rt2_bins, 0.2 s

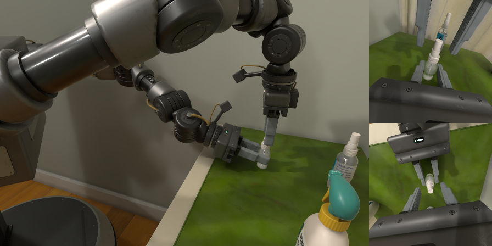R 653 -314 696, 3 1 -100, 65 76 3, 50. L 651 -312 634, 72 -65 -24, -67 -74 0, 30. Camera 263 -685 964, 37 82 -44, 91 -41 1

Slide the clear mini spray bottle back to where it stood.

0 127 127 139 130 121 133 140 128 128 128 128 128 128 197
